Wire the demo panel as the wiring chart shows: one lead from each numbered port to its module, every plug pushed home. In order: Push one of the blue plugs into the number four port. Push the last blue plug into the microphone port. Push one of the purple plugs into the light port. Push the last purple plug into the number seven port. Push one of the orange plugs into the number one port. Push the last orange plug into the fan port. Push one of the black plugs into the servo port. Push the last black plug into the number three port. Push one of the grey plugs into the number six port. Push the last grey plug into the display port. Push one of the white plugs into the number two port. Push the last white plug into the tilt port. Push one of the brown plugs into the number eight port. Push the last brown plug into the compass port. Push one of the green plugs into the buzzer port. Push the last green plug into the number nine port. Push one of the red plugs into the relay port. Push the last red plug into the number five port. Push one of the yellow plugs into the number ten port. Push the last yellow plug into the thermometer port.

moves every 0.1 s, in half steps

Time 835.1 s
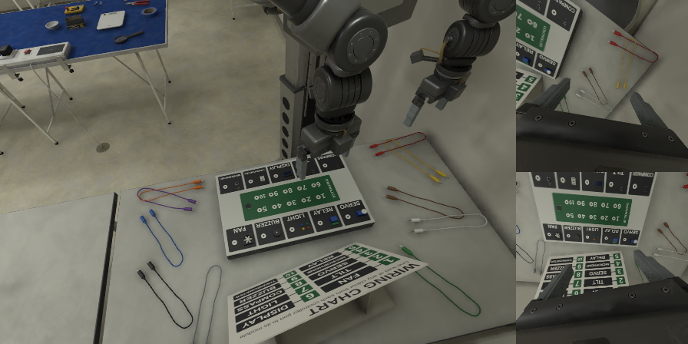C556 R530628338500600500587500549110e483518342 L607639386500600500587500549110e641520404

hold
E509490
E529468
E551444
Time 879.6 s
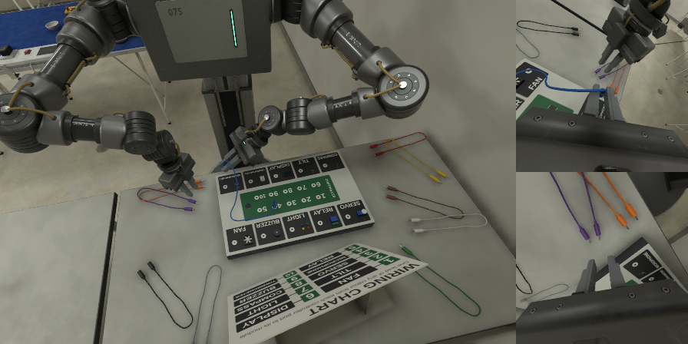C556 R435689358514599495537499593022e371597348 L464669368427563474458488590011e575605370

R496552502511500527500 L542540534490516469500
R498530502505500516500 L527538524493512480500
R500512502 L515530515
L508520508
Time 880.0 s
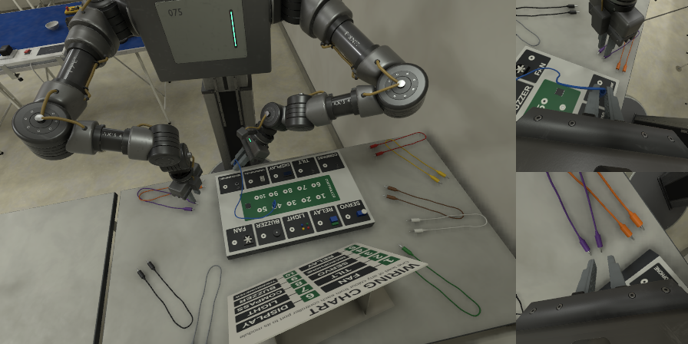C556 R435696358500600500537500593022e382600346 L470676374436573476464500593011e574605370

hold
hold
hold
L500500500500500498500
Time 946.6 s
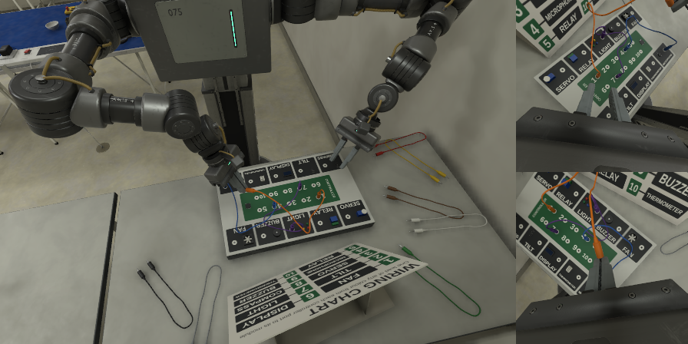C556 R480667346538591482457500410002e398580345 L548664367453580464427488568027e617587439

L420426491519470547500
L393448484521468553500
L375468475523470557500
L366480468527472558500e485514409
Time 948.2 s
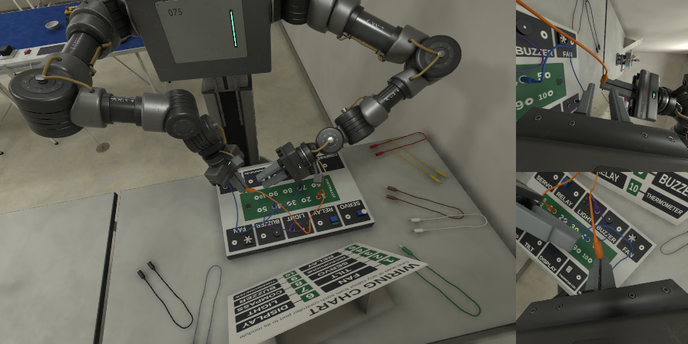C556 R480667346538591482457500410002e398580345 L492662349413537466458410510027e601606399

hold
L492502496
L482504491
L473506482
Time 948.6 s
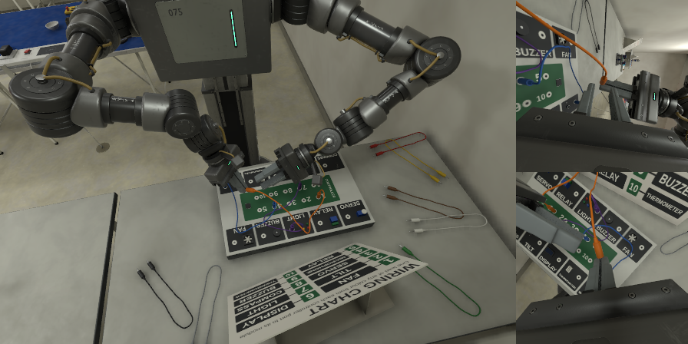C556 R480667347538591482457500410002e398580345 L490662348413537466458410510027e600607397

L467508476
L469508478
L479506485
L490504491
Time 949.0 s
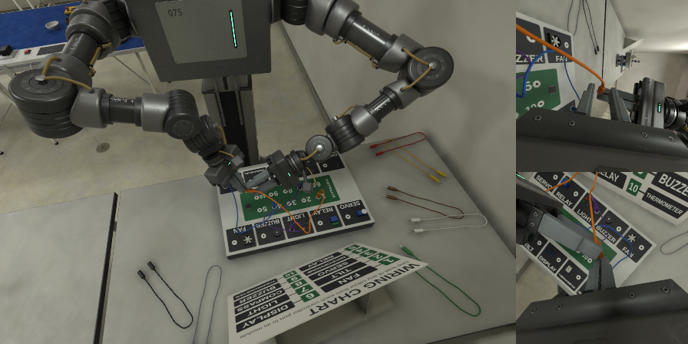C556 R480667346538591482457500410002e398580345 L484664344413537466458410510027e596609392

hold
hold
L500498500500500500473
hold
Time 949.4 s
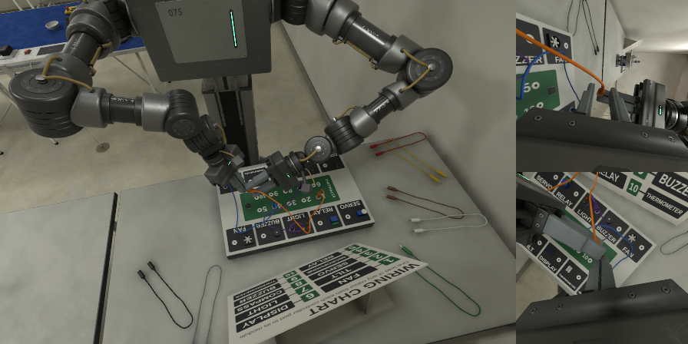C556 R480667346538591482457500410002e398580345 L484664343413537466458410510027e595610391

hold
hold
hold
hold
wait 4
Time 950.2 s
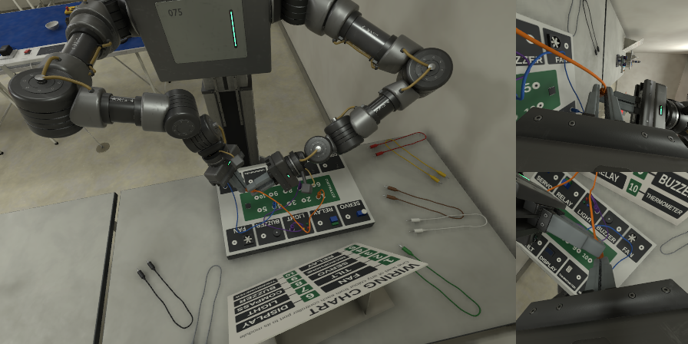C556 R480667347538591482457500410002e398580345 L484664343414537466457410510011e595609391

hold
L498498502
hold
hold
R500500500
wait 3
R500500500500500500520
hold
hold
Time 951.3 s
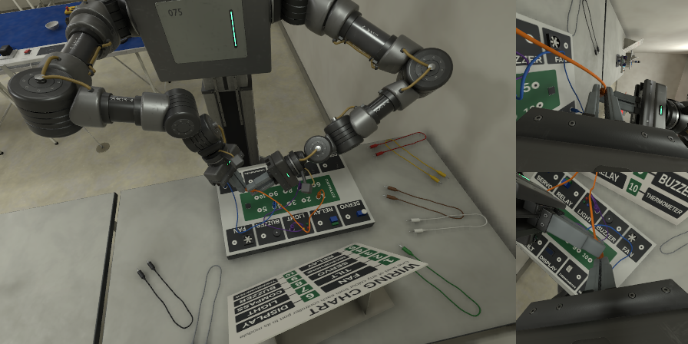C556 R480667347538591482457500410007e398580345 L484664343413537466458410510011e595609391

hold
hold
R500500500
R500498500
R498494502
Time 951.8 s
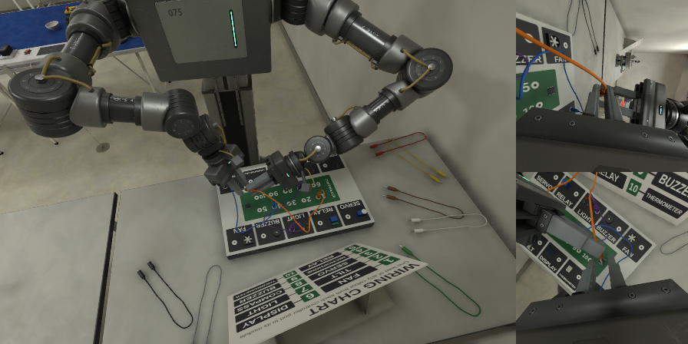C556 R480667347538591482457500410022e398580345 L484664343413537466458410510011e595609391

R490486503
R472476502500504502500
R452470499502506502500 L498500498496498498500
R428468496502512504500 L496500496490498491500
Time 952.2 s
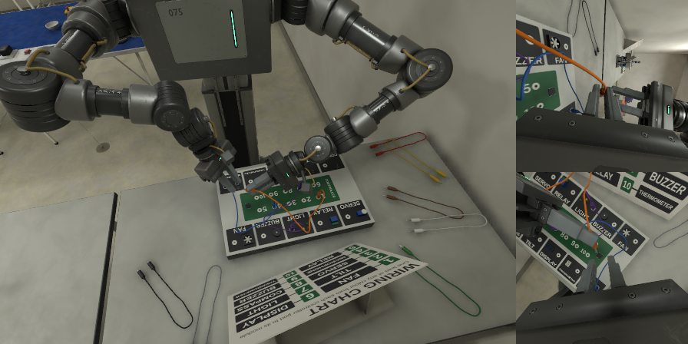C556 R473662347536591481454500411022e394576345 L484664343414537465457411511011e595610391

R404472493504516506500 L492500494483496485500
R387480488506520508500 L489502489474492472500
R375488483506524508500e405472517 L487506483466490460500
R375490481506524508500e403474522 L483506479463490450500
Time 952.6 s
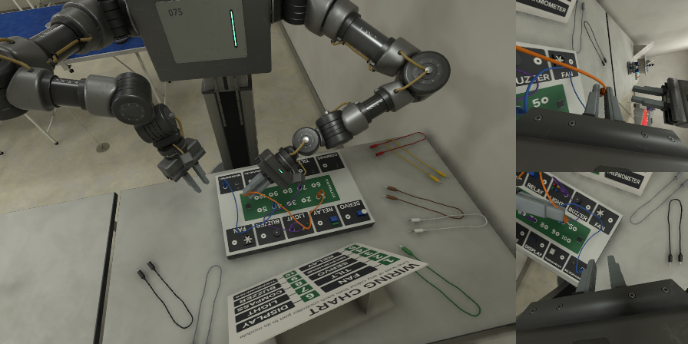C556 R449658344529594479441500419022e376570347 L482665340426547452437427525011e592609388

R373490481506524508500e400480528 L481510477465492442500
R373492483508524508500e400484534 L479514477470496434500
R375494483508524508500e406486539 L479518475474498432500
R373496481508524508500e407492545 L479526475482500435500
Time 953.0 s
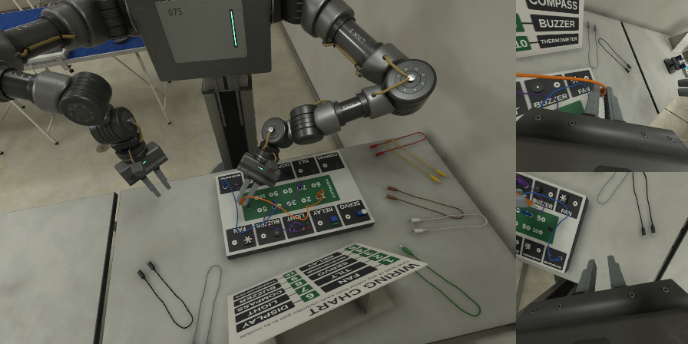C556 R422656340520596479428500431022e355567354 L478668335453563439412469536011e578604372

R373494481508524506500e405494553 L481532475489502441500
R373496483508524506500 L487534477495502452500e360436422
R373496483508524506500 L493534482498502466500e392462454
R375496483510524507500 L497532490501500480500e437492476
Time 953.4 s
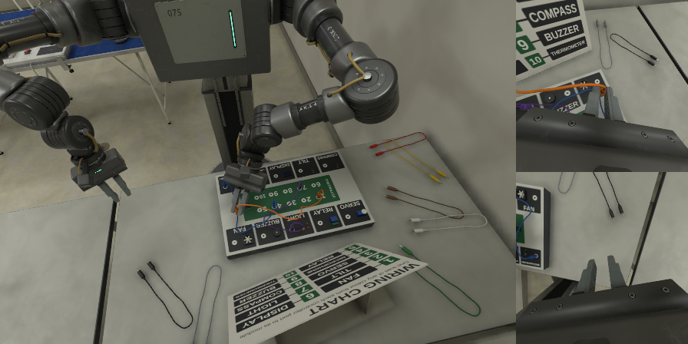C556 R395655336513598482417501445022e335566366 L474675331472572437408498539011e552593357

R383496483510522507500 L500526494503500490500e470506492
R399496484508520506500 L502514498
R415498487506516506500
R438498490504512504500
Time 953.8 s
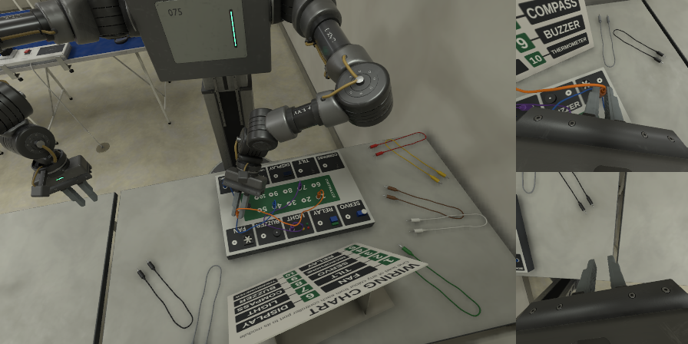C556 R375655333507599486410500456022e324567376 L475677331474573437408500539011e549594356

R464500496502508502500
R486500497
hold
R500498500
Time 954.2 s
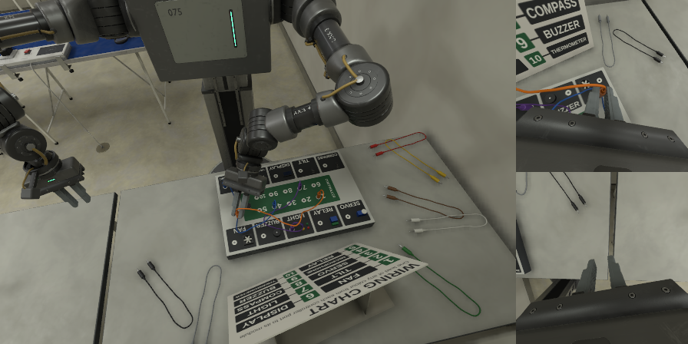C556 R371655333506599487409500458022e322567378 L475677331474573437408500539011e549594356

hold
hold
hold
L493502486
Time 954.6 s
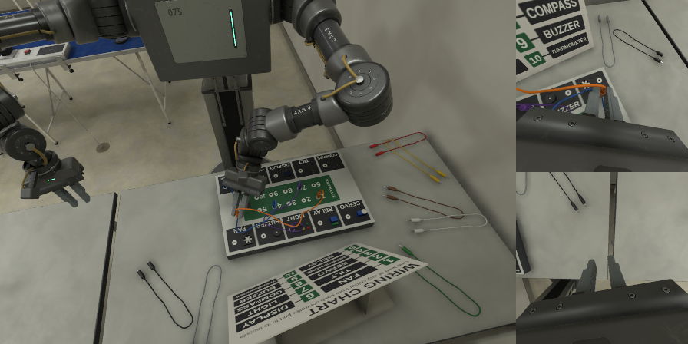C556 R371655333506599487409500458022e322567378 L474677330474573437408500539011e549594356

R502500500 L486506467
L479510449
L475518442
L481532455
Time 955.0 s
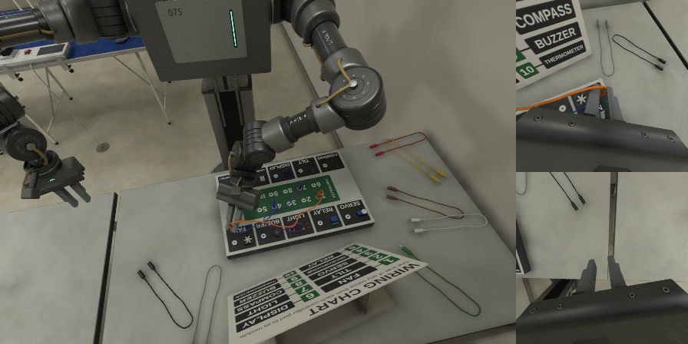C556 R371655333506599487409500458022e322567378 L470680320474574438408500538011e546596356

L491544475498500500500
L498552492
L500552500e492532504
L500542502
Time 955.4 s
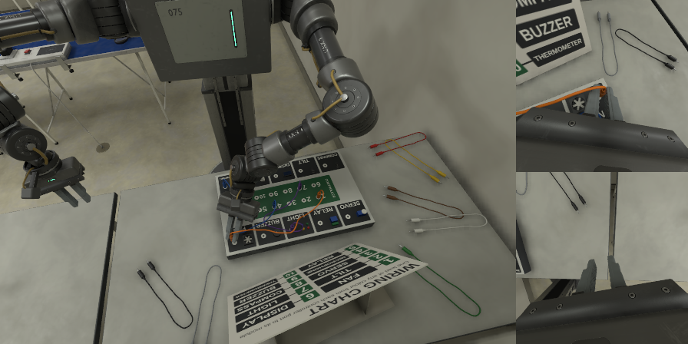C556 R372655333506599487409500458022e322567378 L469691318474573437408500538011e544603356

L500532500
L500526500
L502530500
L502538500
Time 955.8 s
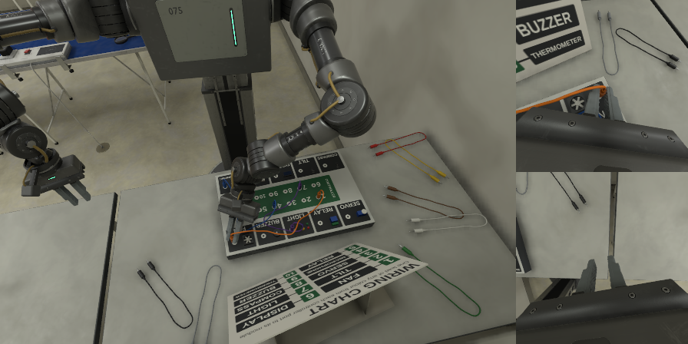C556 R372654334506599486409500458022e322567378 L469692318473571435407500538011e543606357

L502542500
L500544500
L500542500
L500536500
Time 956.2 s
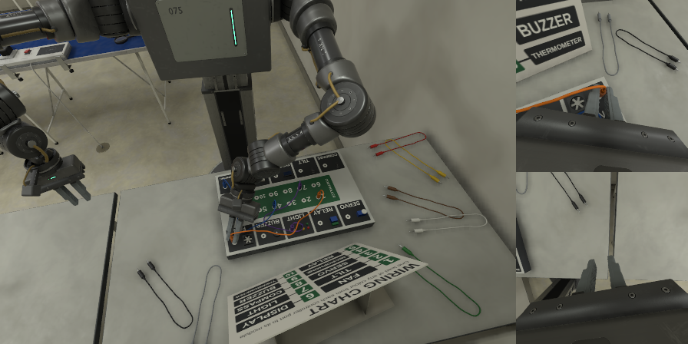C556 R371654334506599486409500458022e322567378 L469692318474570434407501538011e543606357

L500530500
hold
hold
hold
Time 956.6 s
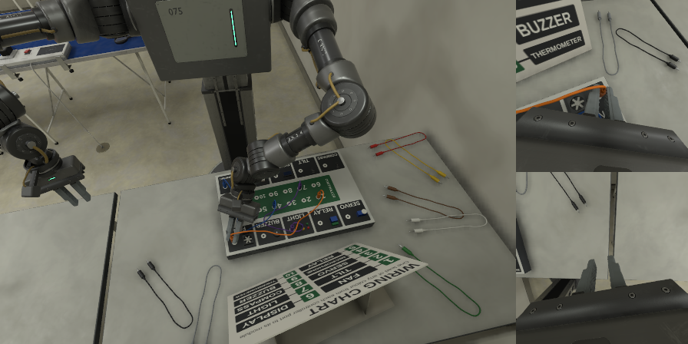C556 R371654333506599486409500458022e322567378 L469692318474571435407500538011e543606357

L500526500
L500520500
L500512500
L500500500
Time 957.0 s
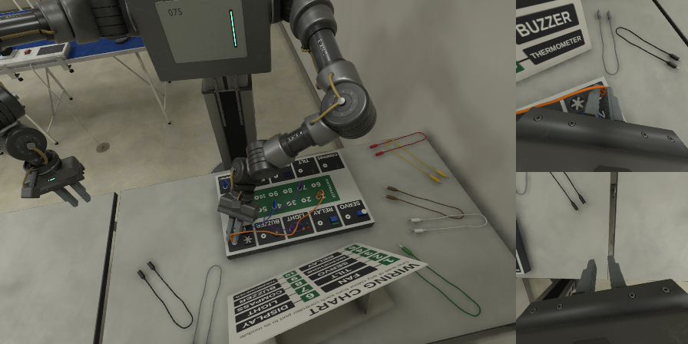C556 R371655333506599487409500458022e322567378 L469692318474572436408500538011e543605357

L500482500
L502464502
L504452506
L505452514
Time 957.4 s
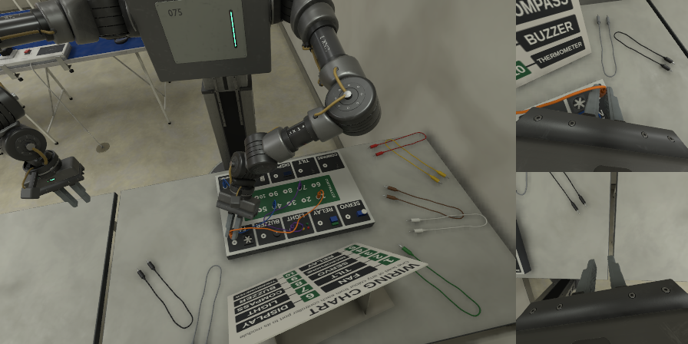C556 R371654333506599487409500458022e322567378 L470685319474573437408500539011e545601356

L511458527e508466496
L516466535
L518476541
L518482541
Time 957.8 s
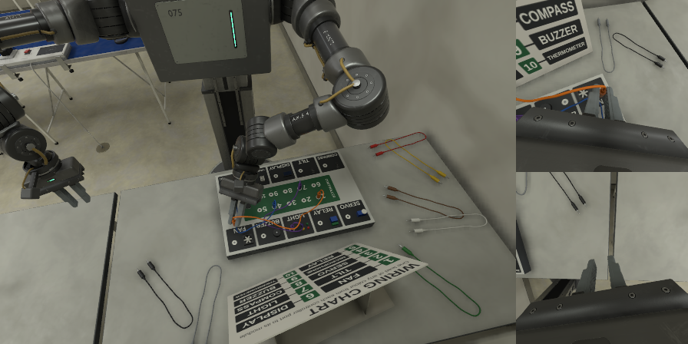C556 R371655333506599487409500458022e322567378 L473678326474573437408500539011e548596356

L514490535
L509496523
L505498510
hold
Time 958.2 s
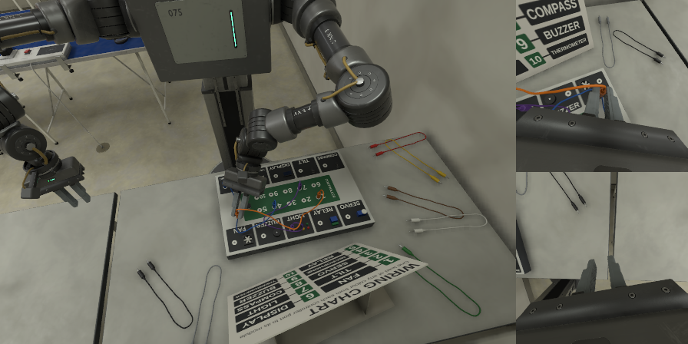C556 R371655333506599487409500458022e322567378 L474677330474573437408500538011e549595356

hold
hold
hold
hold
L500502500
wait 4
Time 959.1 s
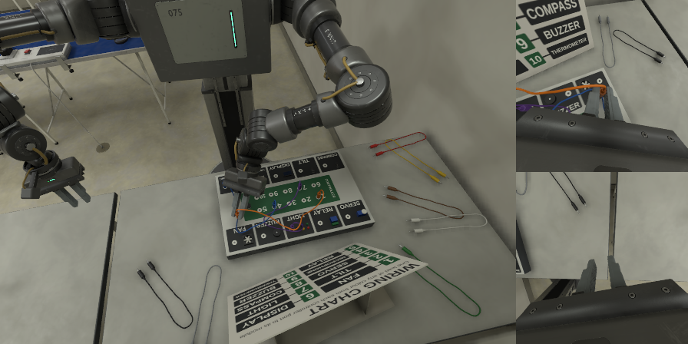C556 R371655333506599487409500458022e322567378 L475677330474573437408500538011e549595356

L496508492
L491514477
L486524463
L483530455
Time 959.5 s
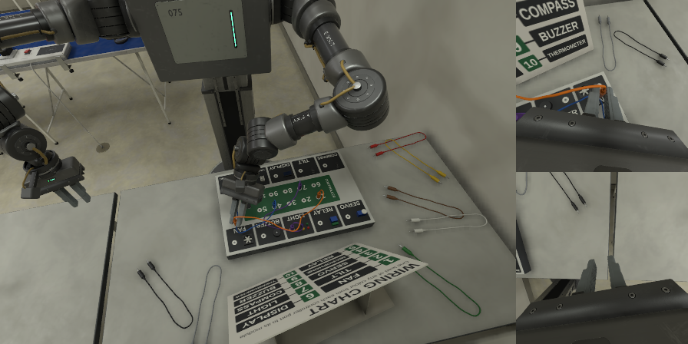C556 R371655333506599487409500458022e322567378 L472681325474573437408500538011e548597357

L483534455
L484536461
L491538477
L496538492e490520501
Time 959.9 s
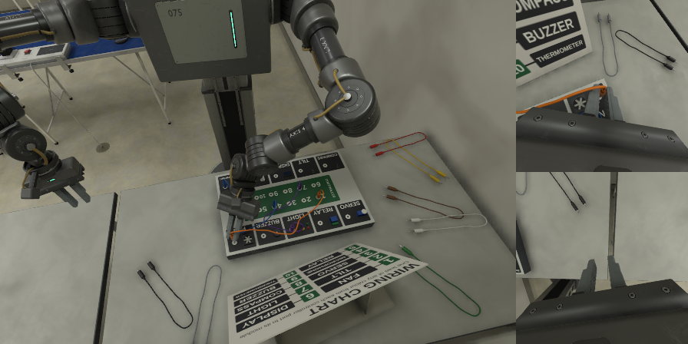C556 R371655333506599487409500458022e322567378 L470689318474573437408500538011e545603357

L498530500
L500518500
L500508500
hold
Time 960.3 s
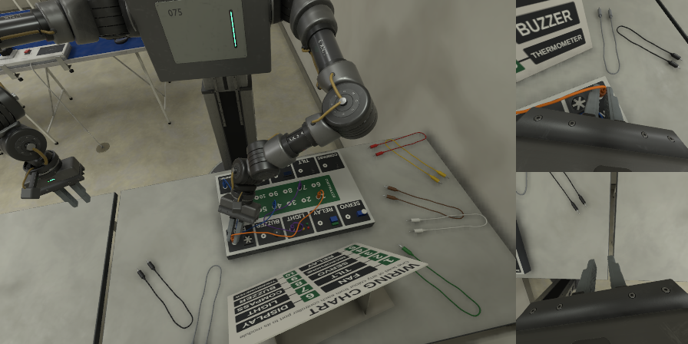C556 R371655333506599487409500458022e322567378 L470693318474573437408500538011e544605357

L500500502
hold
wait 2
L500504500
L500506500
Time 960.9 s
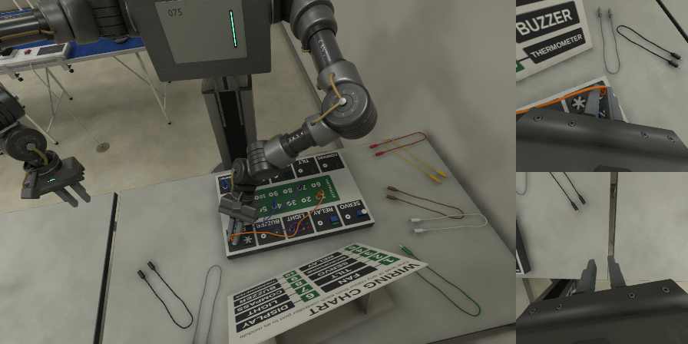C556 R371655333506599487409500458022e322567378 L470693318474573437408500538011e544605357

L500508500
hold
hold
L500506500
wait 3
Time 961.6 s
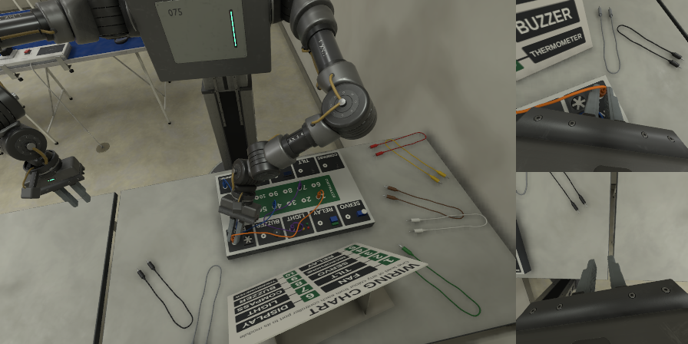C556 R371655333506599487409500458022e322567378 L470694318474573437408500538011e544606357

L500506500
L500506500
L500504500
L500504500
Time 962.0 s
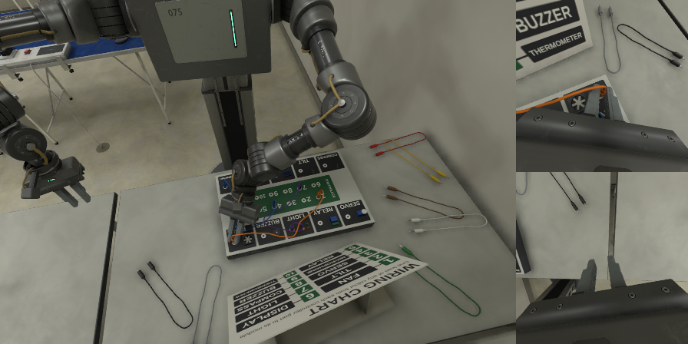C556 R371655333506599487409500458022e322567378 L470694318474573437408500538011e544606357

L500506500
L500508500
L500508500
L500510500500500500500
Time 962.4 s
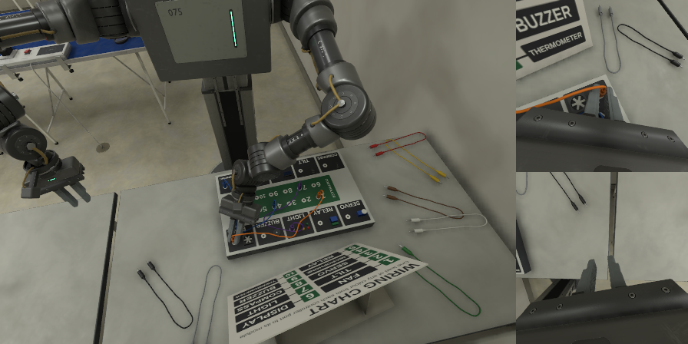C556 R371654333506599487409500458022e322567378 L470695318474572436408500538011e544607357

L500512498
L500512498
L502512498
L502514498500500498500
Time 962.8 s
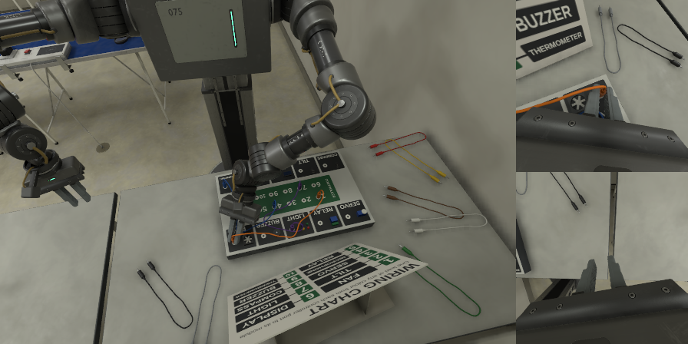C556 R371654333506599487409500458022e322567378 L470695318474572436408500538011e544607357

hold
L502514498
L502510498500500500500
L502510498
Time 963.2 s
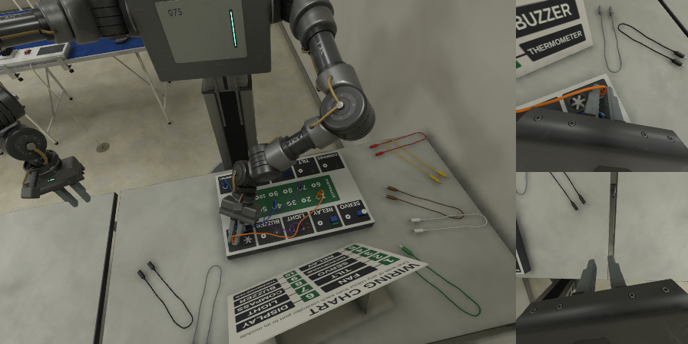C556 R371654333506599487409500458022e322567378 L470696318474572435408501538011e544608357

L502512498
L502514498
L502514500500500500500
L502516500
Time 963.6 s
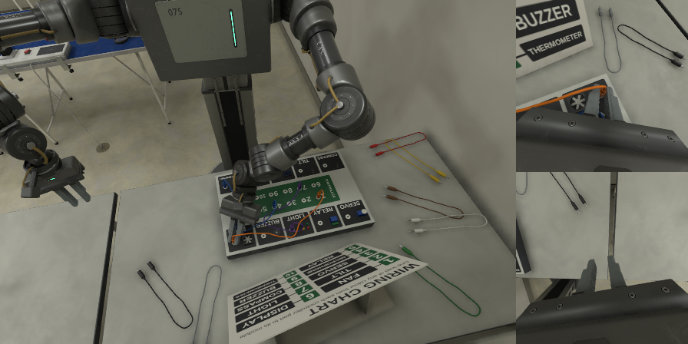C556 R371654333506599487409500458022e322567378 L470696318474571434407501538011e544608358

hold
hold
L500502498500500500500
hold
hold
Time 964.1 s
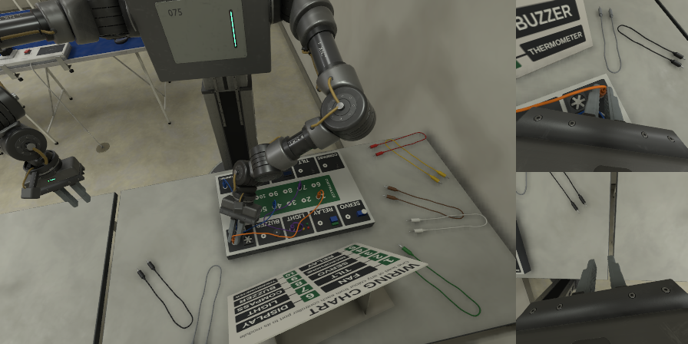C556 R371655333506599487409500458022e322567378 L470696318473571434407500538011e544608358

hold
hold
L500502498500500500510
L500502498500500500508
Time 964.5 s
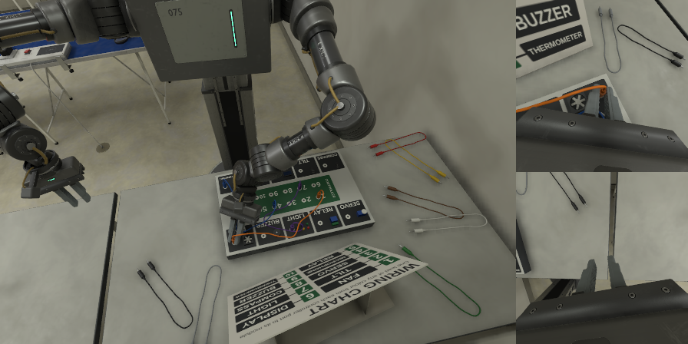C556 R371654333506599487409500458022e322567378 L470696318473571434407500538011e544608358

hold
hold
L500498500502500500500
L500496500504500498500
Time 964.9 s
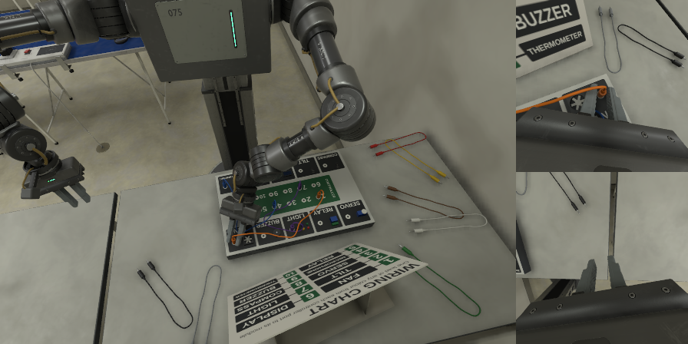C556 R371655333506599487409500458022e322567378 L470696318473571435408500538019e544608358

L500496500504500498500
L498498500504500498500
hold
hold
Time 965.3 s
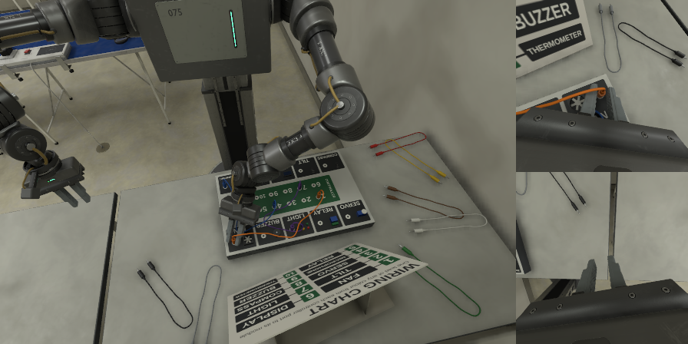C556 R371655333506599487409500458022e322567378 L470696318474573437407500538019e543607357

hold
L500500500500500500481
hold
hold
hold
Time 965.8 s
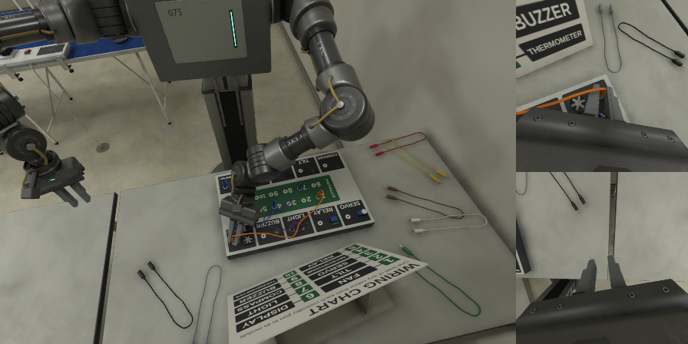C556 R371655333506599487409500458022e322567378 L470696318474573437407500538011e543607357

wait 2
L500504500
L500510500
L500516500
L500524500
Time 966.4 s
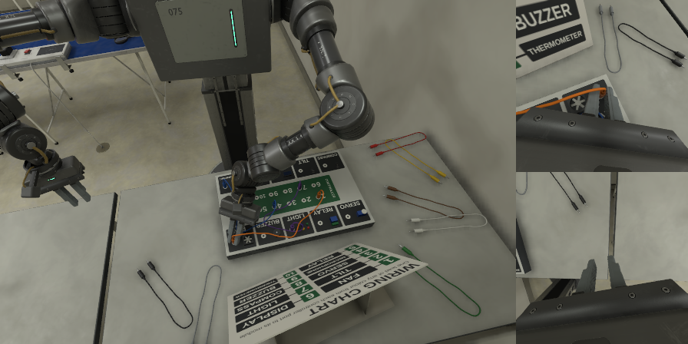C556 R372654333506599486409500458022e322567378 L470696318474572436407500538011e543608357

L500526500
hold
L500528500
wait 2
L500522500
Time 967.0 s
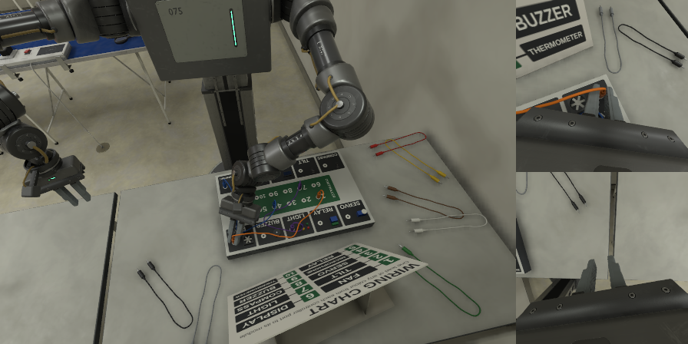C556 R371654333506599486409500458022e322567378 L470696318474572435407501537011e543608358

L500516500
L500510500
L500506500
L500504500
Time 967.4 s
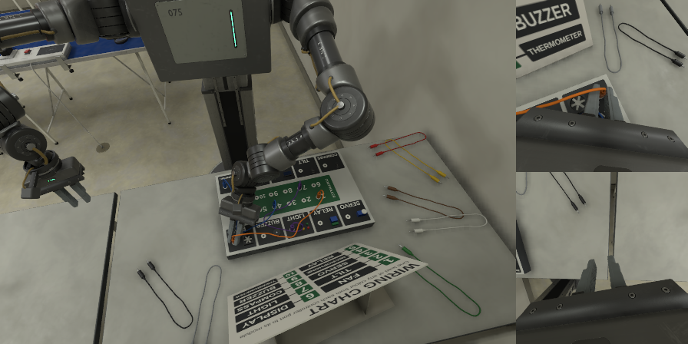C556 R371655333506599487409500458022e322567378 L470696318474573436407500538011e543608357

hold
hold
L500500500500500500500
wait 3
L500500500500500500516
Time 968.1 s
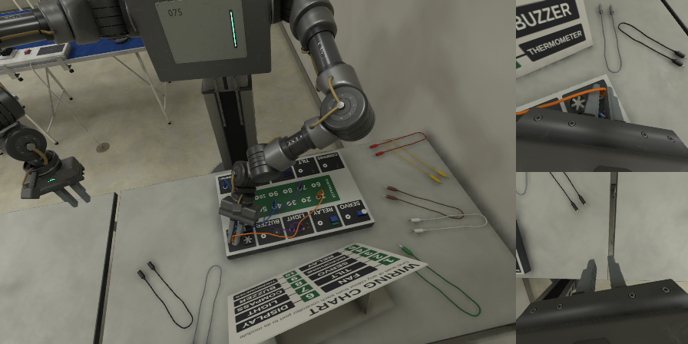C556 R371655333506599487409500458022e322567378 L470696318474573437407500538011e544608357

hold
hold
hold
L502498502
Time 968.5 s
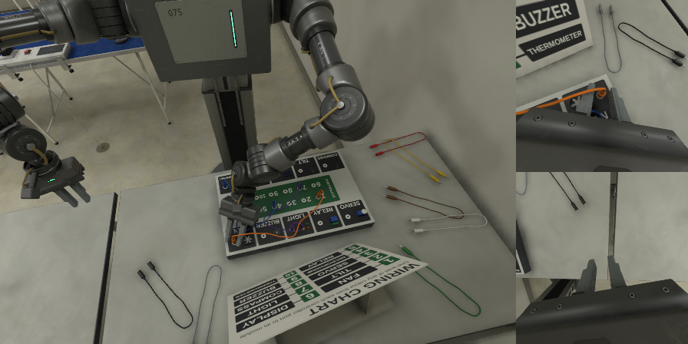C556 R371655333506599487409500458022e322567378 L470696318474573437407500538027e543608357

L504494508
L505486514502500500500
L510468527508500498500
L514448537516500495500
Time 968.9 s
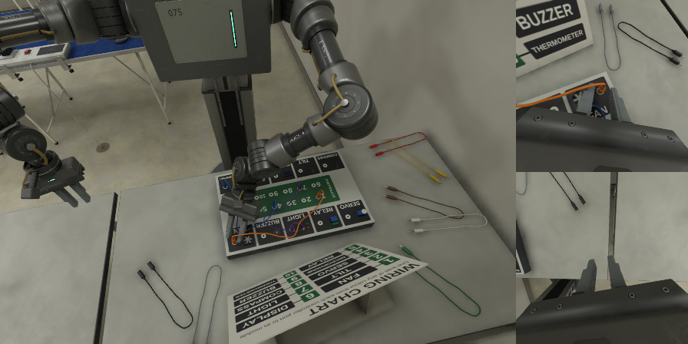C556 R371655333506599487409500458022e322567378 L471692321475575438407500538027e546606357

L517426545525500489500e493428486
L519414545531500488500e485404483
L516412537531500488500
L512424527525498487500
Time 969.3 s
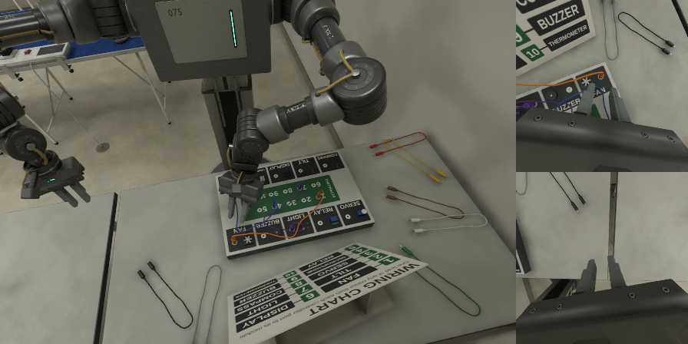C556 R371655333506599487409500458022e322567378 L474676329480586454408499538027e545588355

L507442516515498491500
L504464508
L502484502504500498500
hold
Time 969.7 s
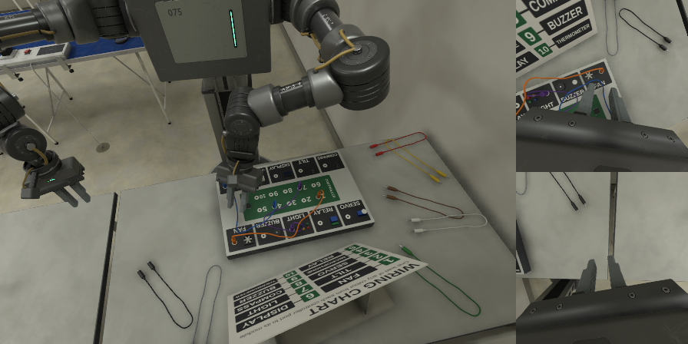C556 R371655333506599487409500458022e322567378 L475667332483590460407500538027e543580354

hold
L500500500
hold
B504500507
